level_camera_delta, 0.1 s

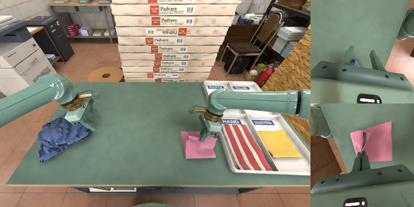R 215 542 272, -14 95 -28, 0 29 96, 2. L -258 461 306, 26 97 0, 0 0 -100, 50. Base. Head 0 48. Camera 1453, 0 74 67, 100 0 0

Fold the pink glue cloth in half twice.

R500509515489500500499 L500500500 E500500
